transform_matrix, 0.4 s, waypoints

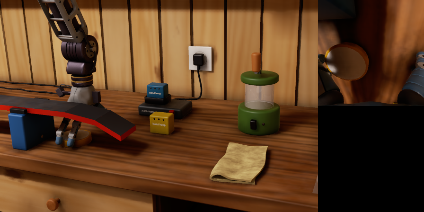R 616 332 860, -2 -2 -100, 64 77 -3, 126, tips 18 -101 127, 18 102 129, -18 102 128, -18 -102 129. Base. Camera 514 -941 1337, 23 92 -30, 97 -26 -4
matrix: -0.770 0.638 -0.022 0.616 0.638 0.770 -0.021 0.332 0.003 -0.030 -1.000 0.860; gripper: 0.126; thumb: 0.018 -0.101 0.127; index: 0.018 0.102 0.129; middle: -0.018 0.102 0.128; ring: -0.018 -0.102 0.129
base: 0.000 0.000 0.000

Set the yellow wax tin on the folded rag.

matrix: -0.770 0.638 -0.005 0.635 0.638 0.770 -0.007 0.355 -0.001 -0.008 -1.000 0.858; thumb: 0.018 -0.101 0.126; index: 0.018 0.103 0.128; ring: -0.018 -0.103 0.128
